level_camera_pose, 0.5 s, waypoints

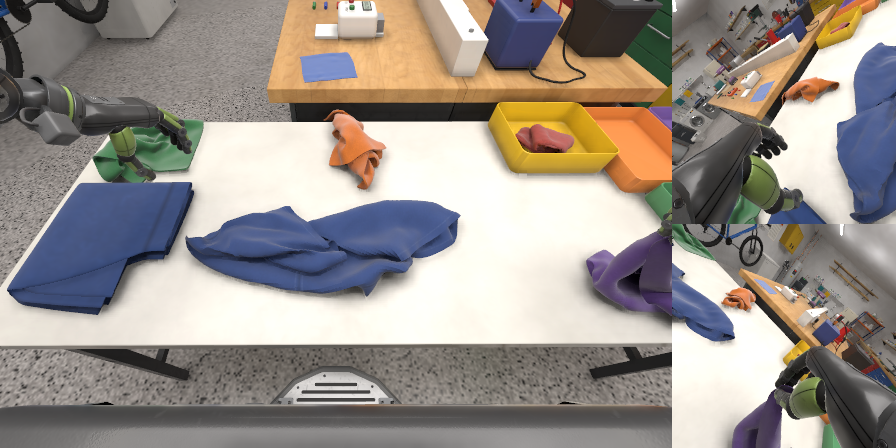R 490 343 220, -7 97 22, -32 -23 92, 0, tips 16 43 123, 21 57 125, 5 58 125, -12 53 122, -28 55 109. L -294 340 375, 6 100 8, -57 10 -82, 60, tips 15 -9 124, 21 -84 125, 4 -84 125, -13 -85 122, -27 -86 110. Base. Head 0 55. Camera 539, 0 82 57, 100 0 0
R622586305493597522468477592000t500500500i500500500m500500500r500500500l500500500 L426585344506600508443510418060t500500500i500500500m500500500r500500500l500500500 B500500500 E500500

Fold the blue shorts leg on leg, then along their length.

R610600305494599515467484593000t500505499i500495498m500498499r500501500 Lt500501500
